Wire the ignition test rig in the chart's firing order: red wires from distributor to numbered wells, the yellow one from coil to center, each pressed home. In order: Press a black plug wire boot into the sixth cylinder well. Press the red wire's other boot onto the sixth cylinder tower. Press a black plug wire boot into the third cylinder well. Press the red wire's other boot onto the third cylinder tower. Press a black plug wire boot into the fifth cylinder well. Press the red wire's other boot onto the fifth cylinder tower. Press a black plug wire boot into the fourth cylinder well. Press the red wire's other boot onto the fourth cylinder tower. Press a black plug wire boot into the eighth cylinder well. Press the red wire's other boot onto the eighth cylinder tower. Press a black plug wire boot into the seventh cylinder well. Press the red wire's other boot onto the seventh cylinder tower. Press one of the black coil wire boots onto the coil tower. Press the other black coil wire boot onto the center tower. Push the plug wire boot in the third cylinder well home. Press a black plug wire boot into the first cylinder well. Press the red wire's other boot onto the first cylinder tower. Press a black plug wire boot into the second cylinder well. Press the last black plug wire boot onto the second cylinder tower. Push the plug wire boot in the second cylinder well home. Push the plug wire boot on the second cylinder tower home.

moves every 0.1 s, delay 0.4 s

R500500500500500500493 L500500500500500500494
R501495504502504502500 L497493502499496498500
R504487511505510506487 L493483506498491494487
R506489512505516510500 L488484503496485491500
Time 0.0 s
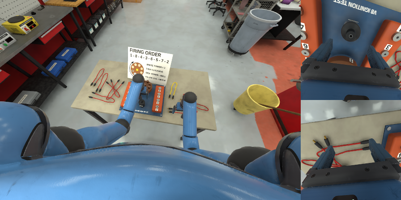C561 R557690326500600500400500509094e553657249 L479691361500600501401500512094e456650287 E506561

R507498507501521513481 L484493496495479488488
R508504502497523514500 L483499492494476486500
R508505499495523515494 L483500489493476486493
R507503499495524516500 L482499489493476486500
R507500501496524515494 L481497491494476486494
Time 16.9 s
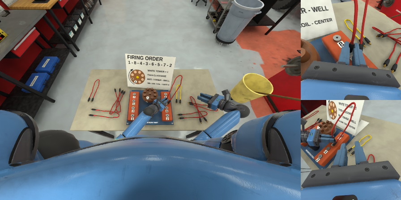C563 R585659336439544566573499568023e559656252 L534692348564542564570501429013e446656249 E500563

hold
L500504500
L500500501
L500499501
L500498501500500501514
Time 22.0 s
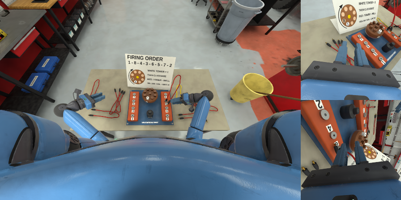C563 R539676333420559509441420496023e556656254 L415658338561546565572501431023e439656252 E500563

R494511494515479490500
R496510494515479490500
R497510494514478490500 L500499499
R499509495514478490500
R501508496514478490500
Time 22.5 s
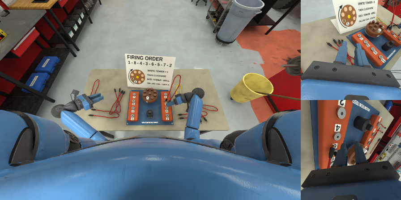C563 R533683330432573498438441449023e554656254 L414658337561546564572501430023e438656252 E500563

R502507497514477490500
R503505499514477490500
R504502500514478491500
R504500501514477491500
R505498502513477491500
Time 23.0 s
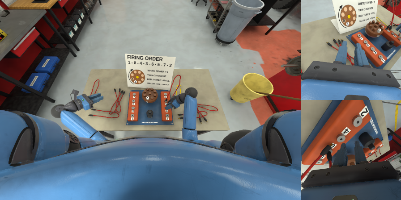C563 R531688328449586495459471414023e553656252 L414658337561546564572501430023e438656252 E500563

R505497503513477491500
R505495504513477492500
R505494505513477491500
R504493506513477491500
R504492507512477490500
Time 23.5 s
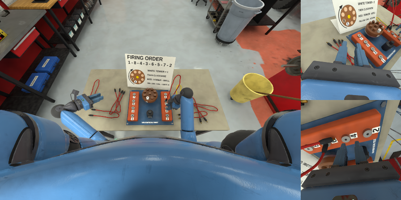C563 R533689327467594501499500400023e552656250 L414658337561546564572501430023e438656252 E500563

R504491508512477490500
R504491508512477490500
R504493508511477489500
R504494510511477489500
R503500511509479490500
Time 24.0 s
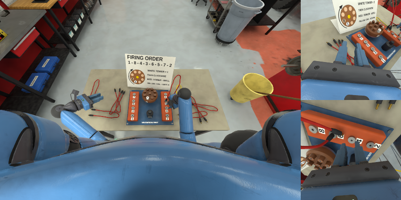C563 R535686330481597512544520412023e552656248 L414658337562546564572501430023e438656252 E500563

R502506510507483491500
R501505506505490494500
hold
R500500500
hold
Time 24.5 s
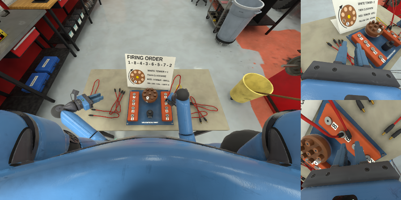C563 R537683335492596527580522444023e552656246 L414658337561546564572501430023e438656252 E500563

hold
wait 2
R501500499 L501500501
hold
hold
R500499500
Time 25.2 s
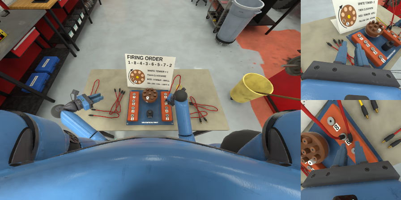C563 R537684336495595530586520453023e552656245 L414658337561546564572501430023e438656252 E500563

hold
R500503503500500500497
R501508507501500500507
R502511510502500499500
R503512511
R502511509501500499500
R501512506
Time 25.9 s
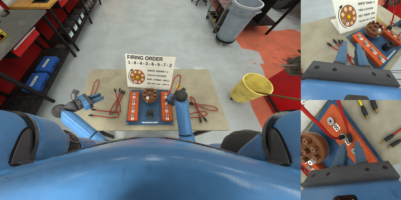C563 R538685337495595530586520453023e552656245 L414658337561546564572501430023e438656252 E500563

R500512504
R499510503
R499507502
R500505502
R500503501
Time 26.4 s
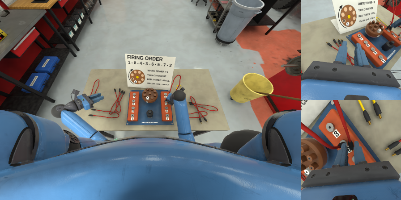C563 R539692341496595532586519453020e552656247 L414658337561546564572501430023e438656252 E500563

hold
R500500500500500500480
hold
hold
hold
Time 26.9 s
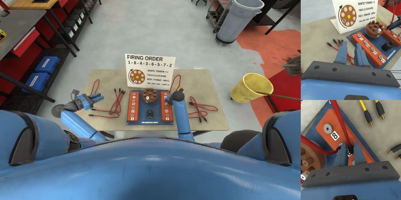C563 R538695343496595532586519453020e552656247 L414658337561546564572501430023e438656252 E500563

hold
hold
R500498500
R500487499
R500474499
R500460501
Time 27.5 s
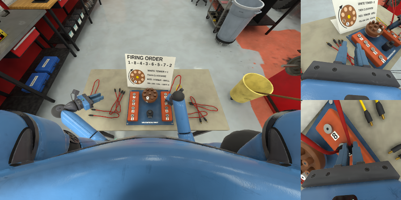C563 R538695343496595532586519453014e552656247 L414658337561546564572501430023e438656252 E500563

R499454501
R499470501
R500490501
hold
hold
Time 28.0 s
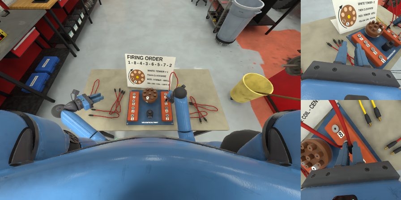C563 R538682343496595532586520453014e551656250 L414658337562546564572501430023e438656252 E500563

hold
hold
hold
R503492495506501497500
R505485490511501494500
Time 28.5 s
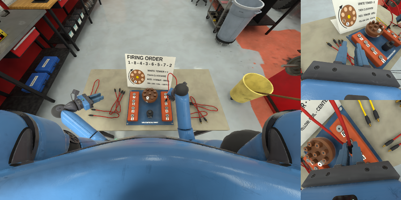C563 R538677343496595532586519453014e551656253 L414658337561546564572501430023e438656252 E500563

R494488487515498492500 L500499499
R478494488518493491500
R464496495519490492500
R456496505518489493500
R459500520518490493500
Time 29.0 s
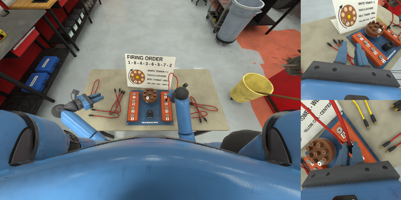C563 R539673340502591542587519455014e552656247 L414658337562546564572501430023e438656252 E500563

R466505533518492492500
R471505540518493491500
R473503542518492490500
R472502540517489489500
R471502536514488489500
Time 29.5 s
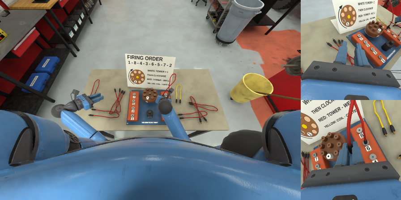C563 R519673344506570571596516477014e557656238 L414658337561546564572501430023e438656253 E500563

R479504531510492492500
R489507527505495496500
R496505517
hold
hold
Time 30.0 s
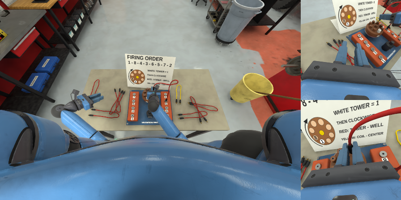C563 R504675365502545589600501497014e551656248 L414658337561546564572501431023e438656252 E500563

hold
R501500500
hold
hold
hold
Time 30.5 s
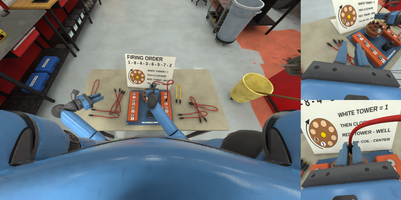C563 R502677370500542591600499500014e548656253 L414658337561546564572501430023e438656252 E500563

hold
hold
hold
hold
hold
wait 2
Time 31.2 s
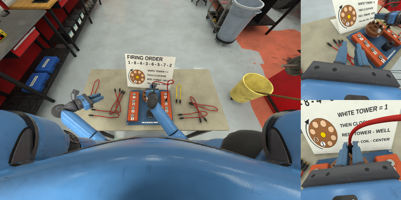C563 R502677370500542591600499500014e548656253 L414658337561546564572501430023e438656252 E500563

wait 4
R500501500
R500505500
R499509501
R498507499
R498503497
R500503498
R501503498
R500502500
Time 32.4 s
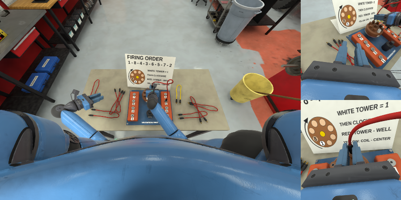C563 R502679371500542591600499500014e548656253 L414658337561546564572501430023e438656252 E500563

R499502503
R499505502
R500509500
R500512500
R499514500
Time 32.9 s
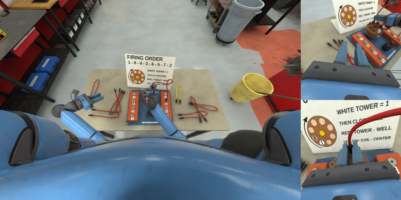C563 R502679370500542591600499500014e548656252 L414658337562546564572501430023e438656252 E500563

hold
hold
hold
hold
R499505501
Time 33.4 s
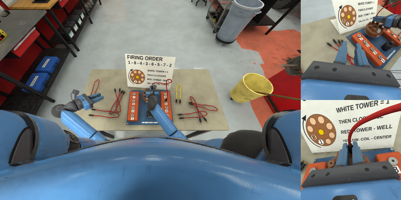C563 R502682371501541591600499500014e548656253 L414658337561546564572501430023e437656253 E500563

R499501501
R499500501
R499500501499500500514
R499500501500500500509
hold
hold
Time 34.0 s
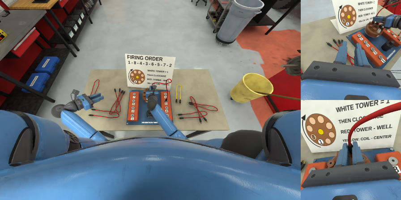C563 R502682370501542591600498500014e548656253 L414658337561546564572501430023e437656253 E500563

hold
hold
hold
hold
R500499498
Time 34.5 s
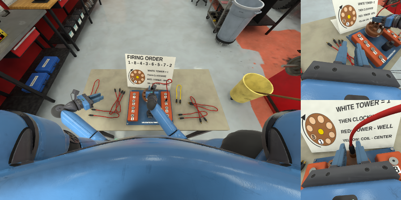C563 R502682370501542591600498500028e548656253 L414658337561546564572501430023e438656252 E500563

R500494490
R500489481
R501487477
R501488479
R500493487
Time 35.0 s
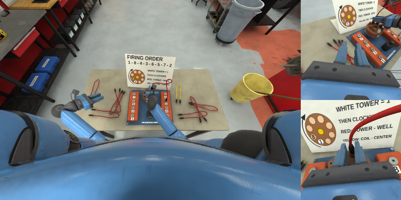C563 R502682370501542591600498500023e548656253 L414658337561546564572501430023e438656252 E500563

hold
hold
hold
hold
hold
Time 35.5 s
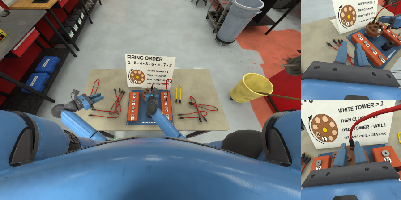C563 R502676360501542591600498500023e552656247 L414658337562546564572501430023e437656253 E500563

R502489485499502502500
R505481472498506505500
R511485471496512510500
R516492476493518515500
R517499482493521517500
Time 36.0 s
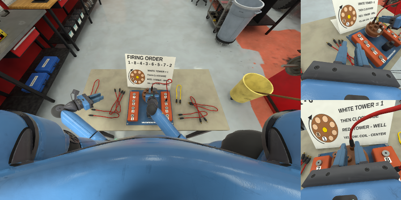C563 R502676360501542591600498500023e552656246 L414658337562546564572501430023e438656252 E500563

R518504486493522517500
R518507489494523516500
R518508490494524515500
R517508490495524515500
R516509491495523515500
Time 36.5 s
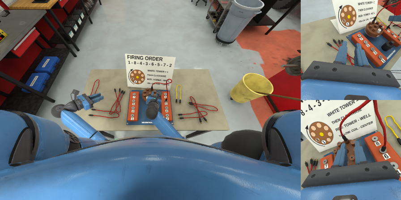C563 R508670347513551585595518475023e556656243 L414658337562546564572501430023e438656253 E500563

R515510491496523515500
R515510491496524514500
R515509490496525514500
R515509490496525513500
R515509490497525513500
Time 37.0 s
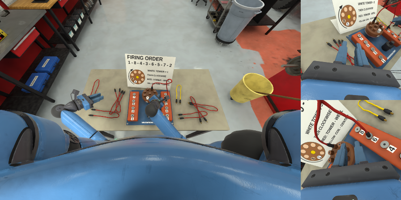C563 R517674342529566569565539435023e553656245 L414658337561546564572501430023e438656252 E500563

R514509489497525513500
R514510489497525513500
R514511490497525513500
R513511490496525513500
R512510490496524513500
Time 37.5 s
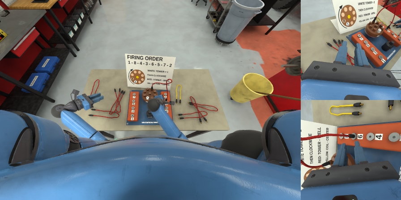C563 R525679336538579548516546413023e551656248 L414658337561546564572501430023e438656252 E500563

R512510490497524513500
R512510490497524514500
R510508492497524514500
R509507494497524514500
R507507495497524514500
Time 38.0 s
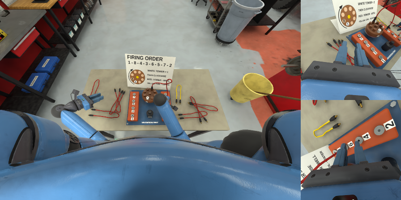C563 R532685331534591525463537415023e550656250 L414658337561546564572501430023e438656252 E500563

R506506496497524514500
R505504498497524515500
R505502500497522514500
R503501500498513508500
hold
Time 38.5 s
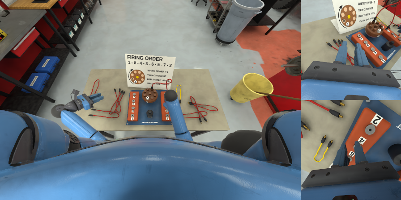C563 R538689328515598508421517442023e551656249 L414658337562546564572501430023e438656252 E500563

R500500500500501500500
hold
hold
R502500501498510506500
R503499503497520512500
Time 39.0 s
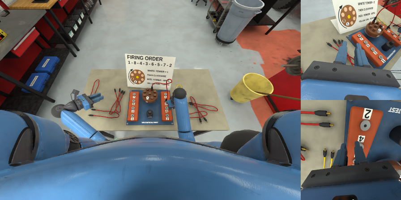C563 R540691327498600502405499468023e551656249 L414658337561546564572501430023e437656252 E500563

R504498505496524514500
R505497506496524514500
R506496507496524514500
R506494507495524513500
R507493508495524513500
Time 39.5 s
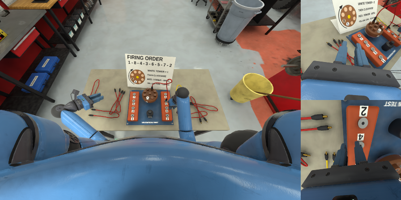C563 R541690328489599501402489484023e552656250 L414658337562546564572501430023e438656252 E500563

R509492509495524514500 L498502501499499500500
R511490510495524514500 L490512507494497501500
R512489510495524513500 L481523514487495502500
R513489510495524513500 L474528518481494505500
R514489511495524513500 L470528519478493508500
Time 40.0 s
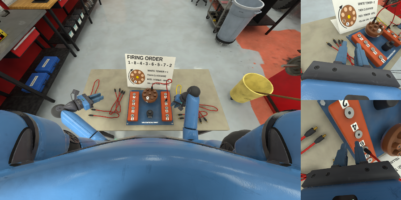C563 R545688332464593503412465531023e553656253 L414658337562546564572501430023e438656252 E500563

R516487510495524513500 L468527519477492509500
R519487508495524513500 L468525517477492509500
R520487507495524513500 L469524516477492509500
R521487507495524513500 L469525516478491510500
R522487507495524513500 L469526515478491511500
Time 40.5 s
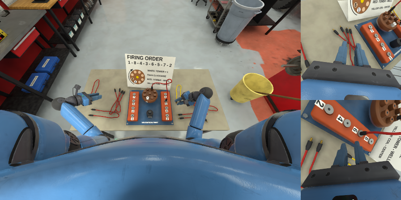C563 R553682337445582517447450569023e555656255 L403669345552566555578489439023e429654261 E500563

R523487506495524513500 L470526514478491511500
R524487504494524514500 L470523512479490512500
R524486501494523515500 L471518509479490513500
R523485498494522516500 L472512505480491514500
R521484496494520517500 L473509501481491515500
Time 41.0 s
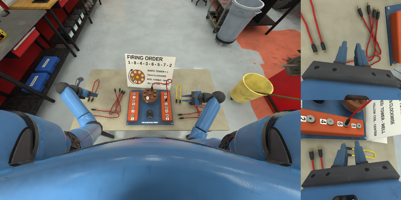C563 R564675341438569537498451587023e557656255 L386684355531591526589481459023e418647278 E500563

R520483494493519518500 L478513498485493513500
R519482492492518519500 L485518495489495509500
R517482489492516519500 L492513495494497505500
R514483489493513518500
R508489493496507511500 L500500500
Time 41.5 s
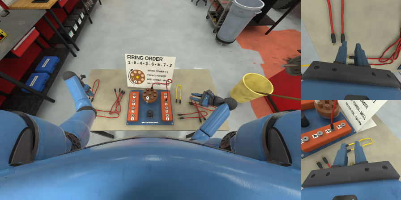C563 R577668340440556556548469582023e558656252 L370694359506599492598492482023e411634296 E500563

R503496497499502504500
R500500500
hold
hold
hold
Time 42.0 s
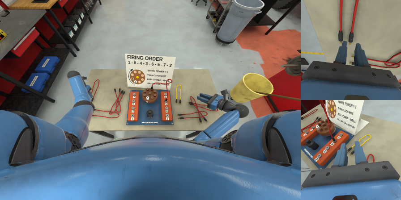C563 R585659335440545566573498568023e559656252 L366699358498598481599499487023e410630301 E500563

L501514503501497500500
L501527506501494500500
L501525504501495500500
L500516500
L500512498
